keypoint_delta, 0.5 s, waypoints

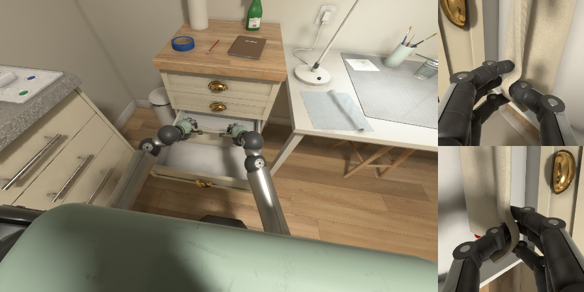R 71 574 470, -20 66 72, 3 -74 68, 1, tips 0 -7 144, 23 2 146, 0 12 148, -23 -7 142. L -143 579 504, 19 66 73, -13 75 -65, 3, tips 0 2 143, 23 -6 144, 0 -19 147, -23 -3 143. Base. Head 8 56. Camera 1202, 0 83 56, 100 0 0

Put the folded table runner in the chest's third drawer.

R487556464506539446509554446t500518490i500492495m500482492r500499499 L494557464489537446488553447t500484490i500504498m500513496r500502499 B500500500 E499500
